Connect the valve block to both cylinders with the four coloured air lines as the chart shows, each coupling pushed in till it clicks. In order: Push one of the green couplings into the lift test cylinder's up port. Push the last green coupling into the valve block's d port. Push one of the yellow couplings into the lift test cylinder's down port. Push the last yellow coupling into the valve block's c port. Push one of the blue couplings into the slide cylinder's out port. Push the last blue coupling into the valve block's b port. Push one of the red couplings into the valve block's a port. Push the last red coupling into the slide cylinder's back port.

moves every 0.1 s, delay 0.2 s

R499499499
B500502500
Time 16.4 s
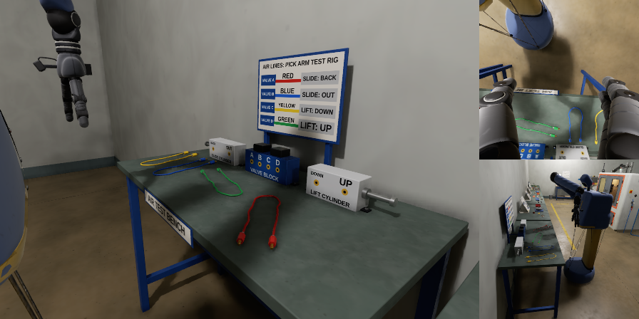C515 R382522448500600500440500580152t500408677i515590678m485590678e477409403

B500508500
B500516500
B500524500
B500531500
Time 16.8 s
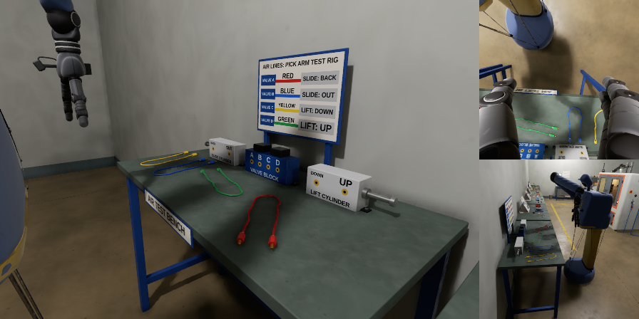C515 R380521451500600501440499580152t500408677i515590678m485590678e475409406

B500538501
B500545501
B500551501
B500555501
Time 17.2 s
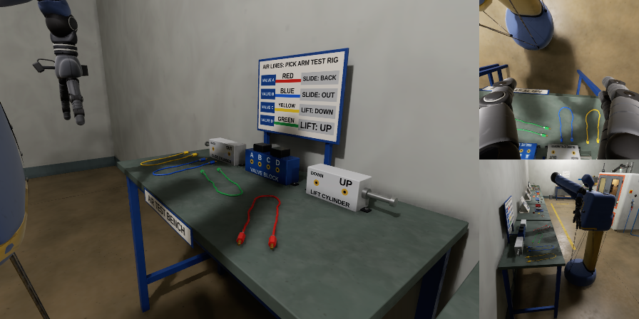C515 R369522464500600500439500580152t500408677i515590678m485590678e464409419

B500559500
B500563500
B500565501
B500566501
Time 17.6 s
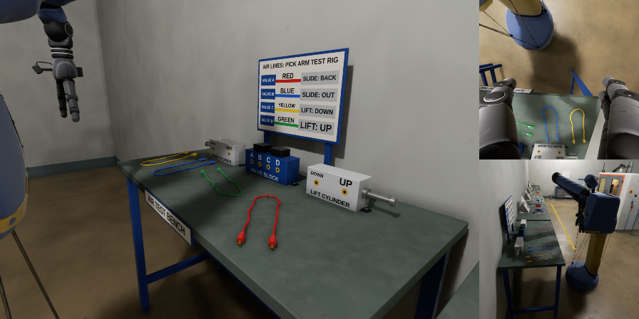C515 R353522485500600500439500579152t500408677i515590678m485590678e449409440

B500566501
B500565501
B500563501
B500560501
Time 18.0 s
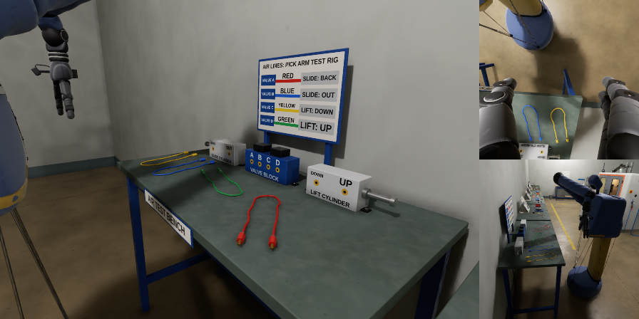C515 R335522508500600500439500579152t500408677i515590678m485590678e430409463

B500556501
B500551500
B500545500
B500539501
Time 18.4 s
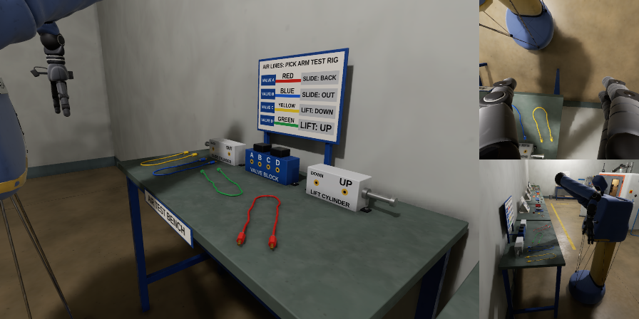C515 R319522528500600500439500579152t500408677i515590678m485590678e415409483

B500532501
B500525500
B500517500
B500509500
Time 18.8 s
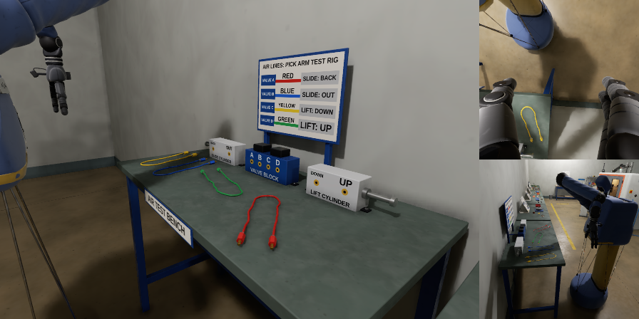C515 R310522540500600500439500579152t500408677i515590678m485590678e406409495

hold
hold
hold
hold
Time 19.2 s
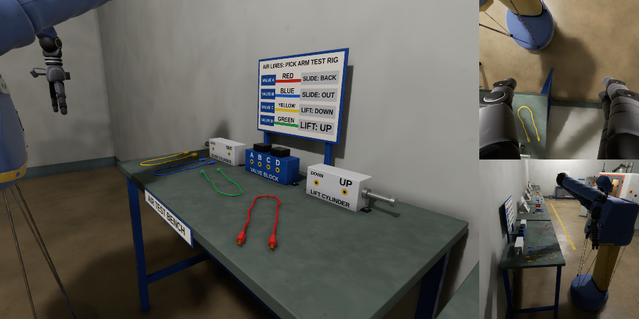C515 R309522541500600500439500579152t500408677i515590678m485590678e405409496

hold
hold
hold
hold
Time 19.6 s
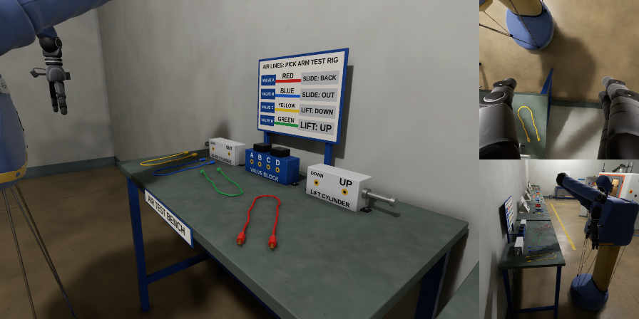C515 R309522541500600500439500579152t500408677i515590678m485590678e404409497

hold
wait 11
Re502499501
hold
R499500499e502498503
